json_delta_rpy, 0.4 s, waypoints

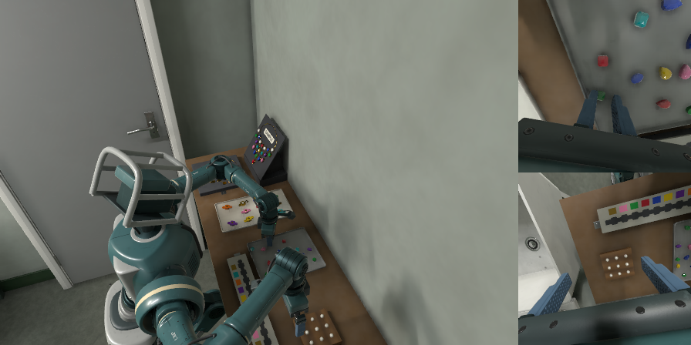R 353 -326 237, 0 0 -100, 0 100 0, 110. L 437 94 25, 0 0 -100, -46 -89 0, 23. Base. Camera 157 -792 1124, 21 75 -63, 95 -31 -5

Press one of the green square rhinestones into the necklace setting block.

{"right": {"position": {"x": 0.1, "y": 0.0, "z": -0.1}}, "left": {"position": {"x": 0.0, "y": -0.1, "z": 7.2}}, "base": {"forward": 0.1, "left": -0.4, "turn_left": 0.0}}
